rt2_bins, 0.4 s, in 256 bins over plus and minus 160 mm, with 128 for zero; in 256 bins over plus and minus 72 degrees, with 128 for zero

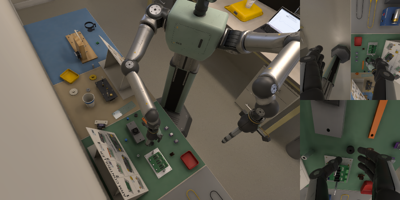R 590 5 919, 5 10 -99, -93 36 -1, 39, tips 0 -29 145, 23 27 146, 0 27 146, -23 27 147. L 559 364 1327, 0 0 -100, 77 -63 0, 126, tips 0 76 145, 23 -74 147, 0 -74 147, -23 -74 147. Base. Camera 1077 73 2160, -52 -14 -84, -38 92 8

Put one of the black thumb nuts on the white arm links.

0 125 127 114 128 128 128 178 128 128 128 128 128 128 128 128 128 128 128 128 128 129 128 128 128 128 0 128 128 128 128 128 128 128 128 128 128 128 128 128 128 128
